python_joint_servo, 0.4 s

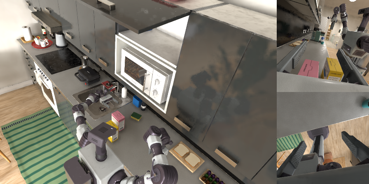R joints -12 147 61 117 -84 63 160, 327 -209 356, 0 0 -100, 0 -100 0, 104. L joints 59 76 -58 61 -2 107 88, 455 437 269, 0 -99 14, -100 0 0, 86. Torso joints 700. Camera -297 -600 1459, 55 55 -63, 75 -66 9
right.servo_j([-0.213, 2.557, 1.058, 2.045, -1.462, 1.102, 2.788])
right.gripper.move(0.104)
left.servo_j([1.033, 1.324, -1.017, 1.073, -0.032, 1.860, 1.540])
left.gripper.move(0.086)
torso.move(0.700)

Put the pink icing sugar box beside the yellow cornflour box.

finish()
